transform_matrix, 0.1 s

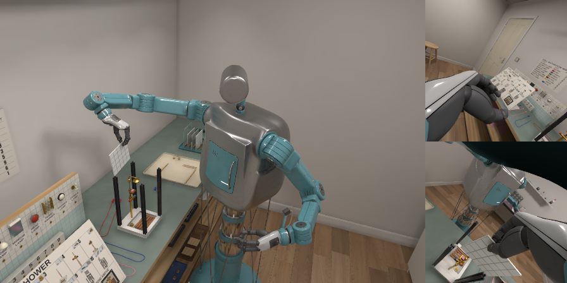R 445 -317 451, -4 6 -100, -58 81 7, 0, tips 16 40 124, 19 53 125, 4 53 124. L 268 315 281, 36 -90 -26, -93 -38 0, 31, tips 15 -23 125, 21 -70 125, 4 -70 125. Base. Camera 935 902 1125, -57 -68 -46, -78 62 6
right matrix: -0.813 -0.581 -0.039 0.445 -0.583 0.811 0.059 -0.317 -0.003 0.071 -0.998 0.451; gripper: 0.000; thumb: 0.016 0.040 0.124; index: 0.019 0.053 0.125; middle: 0.004 0.053 0.124
left matrix: 0.099 -0.926 0.363 0.268 -0.239 -0.376 -0.895 0.315 0.966 0.002 -0.258 0.281; gripper: 0.031; thumb: 0.015 -0.023 0.125; index: 0.021 -0.070 0.125; middle: 0.004 -0.070 0.125
base: 0.000 0.000 0.000

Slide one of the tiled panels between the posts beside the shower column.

right matrix: -0.829 -0.558 -0.037 0.443 -0.560 0.827 0.060 -0.317 -0.003 0.071 -0.998 0.449; thumb: 0.015 0.059 0.116; index: 0.020 0.039 0.119; middle: 0.004 0.049 0.123
left matrix: 0.099 -0.926 0.363 0.268 -0.239 -0.377 -0.895 0.315 0.966 0.001 -0.259 0.281; thumb: 0.016 -0.023 0.125; middle: 0.004 -0.069 0.125
